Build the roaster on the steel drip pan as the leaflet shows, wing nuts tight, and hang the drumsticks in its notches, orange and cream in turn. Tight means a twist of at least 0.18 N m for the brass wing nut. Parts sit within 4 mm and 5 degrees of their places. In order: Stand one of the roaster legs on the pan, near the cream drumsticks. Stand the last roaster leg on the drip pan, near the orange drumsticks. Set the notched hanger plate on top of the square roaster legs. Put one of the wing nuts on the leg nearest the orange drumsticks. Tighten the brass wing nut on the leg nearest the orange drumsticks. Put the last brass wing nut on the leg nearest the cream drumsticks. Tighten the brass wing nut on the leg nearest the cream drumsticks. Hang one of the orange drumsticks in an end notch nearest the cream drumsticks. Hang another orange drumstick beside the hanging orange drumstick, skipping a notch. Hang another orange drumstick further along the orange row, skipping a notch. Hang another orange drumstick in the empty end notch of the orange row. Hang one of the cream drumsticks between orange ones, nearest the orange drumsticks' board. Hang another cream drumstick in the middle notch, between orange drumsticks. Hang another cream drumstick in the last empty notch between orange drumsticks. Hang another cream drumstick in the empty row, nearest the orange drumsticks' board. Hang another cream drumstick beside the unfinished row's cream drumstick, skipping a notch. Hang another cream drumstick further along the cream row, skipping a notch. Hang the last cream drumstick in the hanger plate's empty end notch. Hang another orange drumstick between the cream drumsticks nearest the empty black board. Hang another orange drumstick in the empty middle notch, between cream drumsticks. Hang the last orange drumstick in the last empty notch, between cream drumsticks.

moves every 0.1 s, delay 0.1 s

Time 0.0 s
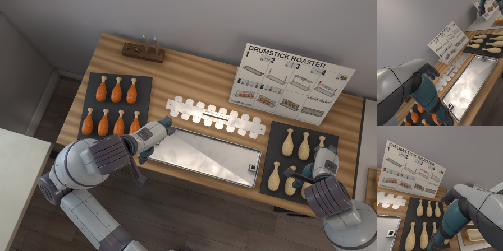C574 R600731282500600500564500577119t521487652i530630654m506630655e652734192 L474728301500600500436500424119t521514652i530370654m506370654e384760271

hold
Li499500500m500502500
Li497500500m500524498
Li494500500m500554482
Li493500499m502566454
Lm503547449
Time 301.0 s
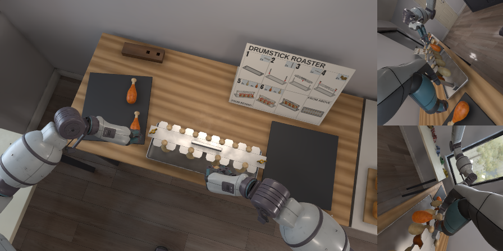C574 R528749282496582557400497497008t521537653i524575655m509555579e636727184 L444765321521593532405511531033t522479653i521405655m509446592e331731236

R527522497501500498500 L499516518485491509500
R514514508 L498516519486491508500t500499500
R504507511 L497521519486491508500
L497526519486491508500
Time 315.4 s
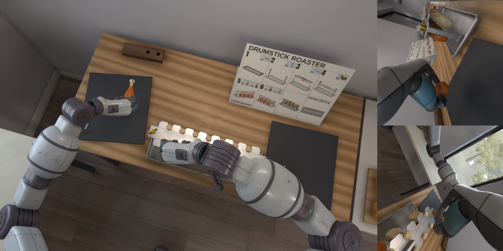C574 R487733303493587548400495494021t521529653i522587655m509554593e610725227 L436779360511573568401504512019t521469653i523412655m509446583e350760238

R455478511496501502500i500501500 L501486467518505495500
R454478511496500503500t500498500i500502500e463485532 L500487468518506495500m500498498
R456479511496500503500 L500487468518506495500
R457478511497501502500 L500486468519505495500
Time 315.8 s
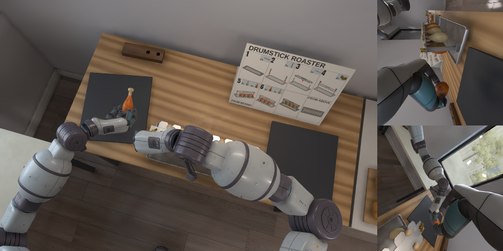C574 R468723308490590542400491496024t521528653i522588655m509555593e594719243 L437771346521551583402506521020t521469653i523412655m509445579e340762219

R456478511497501502500 L502487467519505495500e500521454
R456479512497501502500t500499500 L502487467518505495500e508525455
R465494514497500502500 L501488468518505495500
R476509514 L501487469519505495500
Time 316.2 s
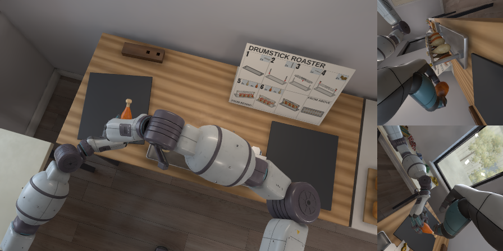C574 R449715312488592537401489497025t521527653i522589655m509555593e577713254 L438764332530525592405506530020t521469653i523412655m509444579e339770199

R489518511i500501500 L503490468518505495500
R497514507501501501500 L503488469518505495500
R500508503 L502486470519505495500
L502484471519505495500
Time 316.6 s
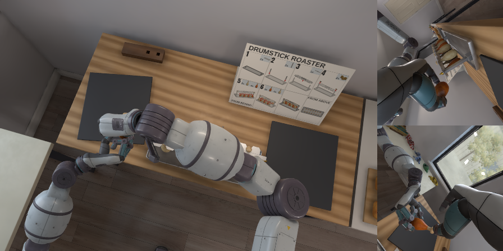C574 R444721317488592536401487498026t521526653i522590655m509555593e571715256 L438757318538497593408503538020t521469653i523412655m509444579e352784180

L503481477516504496500t502488498i501512498
L505477484512503497500e530517492
L506476495507502498500e525514505
L505480503e513508512
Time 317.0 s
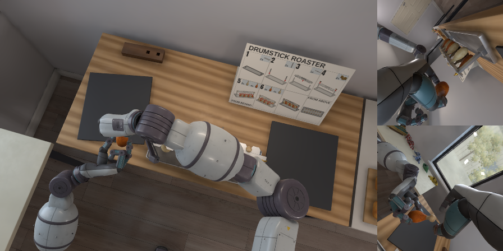C574 R444721317487592537401487498026t521526653i522590655m509555593e571716256 L439747308542476588410499543020t522469653i522412655m509444579e367794170

L503488504
hold
hold
hold
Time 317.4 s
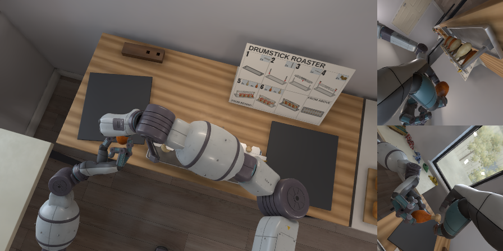C574 R444721317487592537401487498026t521526653i522590655m509555593e571716256 L440743310542475587410499543020t523469654i522412655m509444579e370796173

hold
hold
hold
L501500500
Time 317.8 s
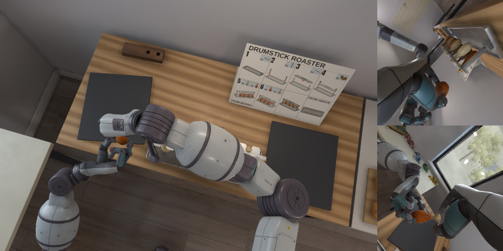C574 R444721317487592537401487498026t521526653i522590655m509555593e571716256 L441743310542475587410499543020t523469654i522412655m509444579e370796173

L501500500
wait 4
Lt500488497
hold
hold
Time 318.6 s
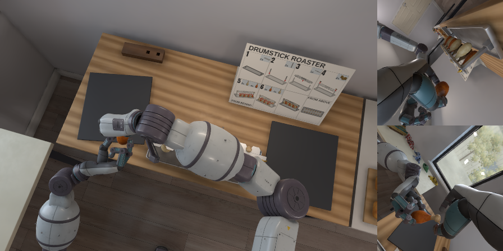C574 R444721317487592537401487498026t521526653i522590655m509555593e571716256 L441743310542475587410499543020t523469653i522412655m509444579e370796173

R501501499t500502500i500497500
R502502498t500504500i500495500
R502502498i500495500
Rt500504500i500495500
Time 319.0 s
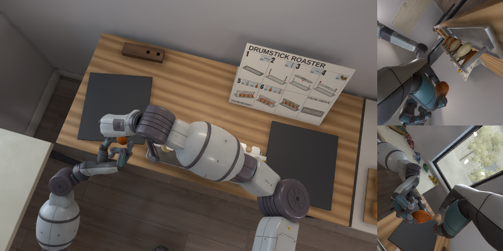C574 R444722316487592537401487498023t521528653i522588655m509555593e571716256 L441743310542475587410499543020t522468653i522412655m509444579e370796173

Rt500503500i500495500
Rt500503500i500495500
Rt500503500i501494500
Rt500503500i501494500
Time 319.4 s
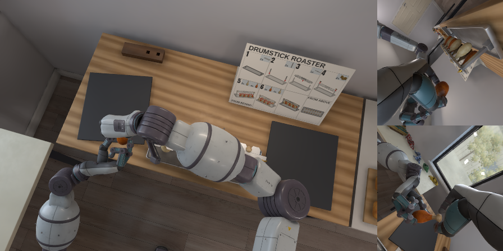C574 R444722316487592537401487498016t521532653i523581655m509555593e571716256 L441743310542475587410499543020t522468653i522412655m509444579e370796173

Rt500503500i501494500
Rt500504500i500495500
Rt500501500i500498499
Rt501505499i501494498m500500498
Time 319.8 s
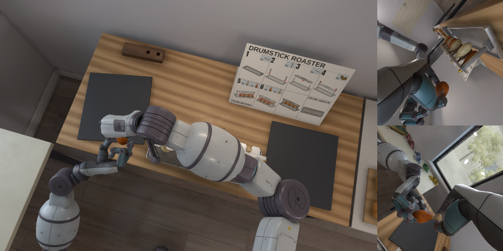C574 R445722316487592537401487498010t521534653i524576656m509555593e571716256 L441743310542475587410499543020t522468653i522412655m509444579e370796173

Rt501510497i502490496m500499496 L500500500t499492498i501509498
Rt501511497i502489497 Lt500497499i500503499
Rt501511498i502488497m500500496 L499500499t501500500i500499500
Rt501511498m500500496 Lt501500500
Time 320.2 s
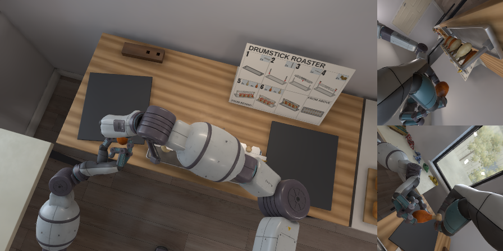C574 R444722316487592537401487498008t522536653i524575655m509554589e571716256 L441743310542475587410499543021t522469653i522411655m509444579e370796173

Rm500500496 L499500499t500501500
R500500500m500500496 L497501495t500501500i500499500
L494503488t500503500i500498500
Rm500500496 L488505477t500508500i499494500m500501504
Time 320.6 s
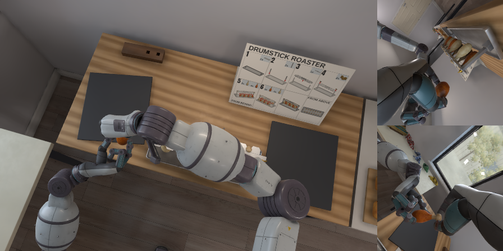C574 R444722316487592537401487498009t522535653i524574655m509554584e571716256 L440744308542475587410499543023t522470653i522409655m509444579e370796172

R500498499 L484506470t499510500i499493499m500500507e501497465
R500491498t501511497m500500496 L487506473i499496500m500500507e503497469
R502484497502500499500 L492504482i500499500m499500508e511502480
R515480490504500498500m500501498 L496502492m499500506e512504491
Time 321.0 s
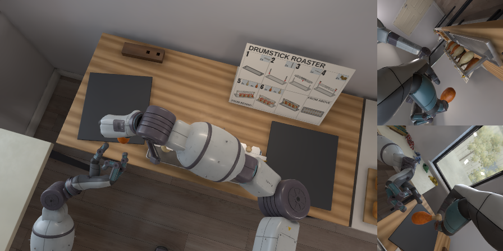C574 R444720316488592537401487498009t521536653i524574655m509554580e571716256 L434746297542475587410499543036t522480653i521403655m509445586e371795159

R530481482504500498500 Lm500501505e506503498
R536486479504500498500
R534494478504500498500e533497484 Lm500500502
R533504477503500498500e534502480
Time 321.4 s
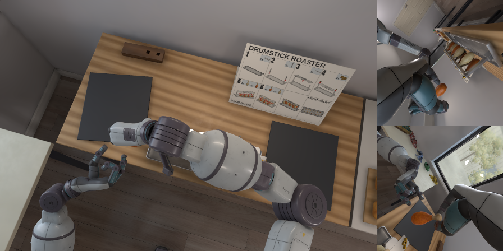C574 R457713309490590544400491497009t521536653i524574655m509555579e581712253 L434746296542475587410499543036t522481653i521403655m509446592e374796156

R534510476503500498500e536507476
R535521477504500498500e537514472 L500500500
R535532479505500497500
R529541483505500497500
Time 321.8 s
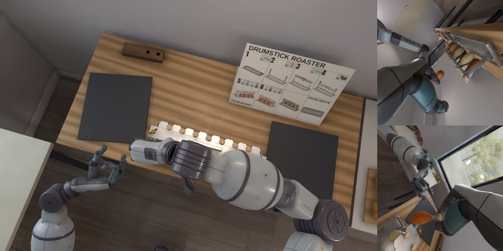C574 R471719299493586550400494497009t521536653i524574655m509555579e597715242 L433747296542475587410499543036t522481653i521403655m508445593e374796156

R522547486505500498500
R517550488504500498500
R515549489504500497500
R513547492504500497500
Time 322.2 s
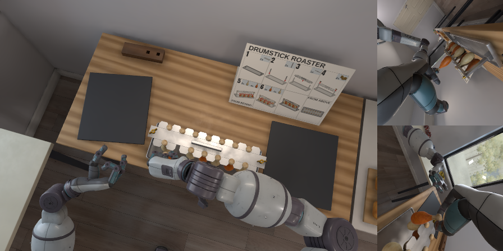C574 R481740293496583556400497497009t521536653i524574655m509555579e608727229 L433746296542475587410499543036t522481653i521403655m508445593e374796156

R512544496504500498500
R509530504t503511497m500501500
R506516511
R502505510
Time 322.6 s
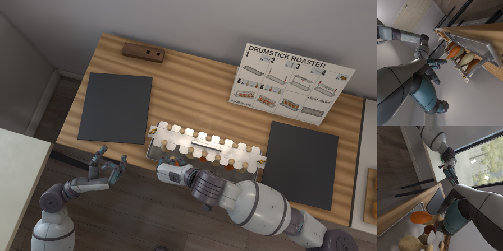C574 R486755293498580560400500497009t522536653i524574655m509556579e612737219 L434746296542475587410499543036t522481653i521403655m508445593e374796156

hold
hold
hold
R500500499
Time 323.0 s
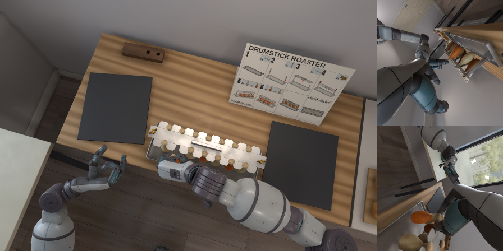C574 R486756295498580560400500497009t522536653i524574655m509556579e612737219 L433746296542475587410499543036t522481653i521403655m508445593e374796156

hold
hold
hold
hold
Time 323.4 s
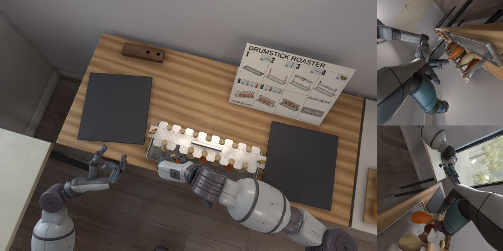C574 R486756295498580560400500497009t522536653i524574655m509556579e612737219 L433746296542475587410499543036t522481653i521403655m508445593e374796156

R502503507
R505506515
R506506521
R507504524
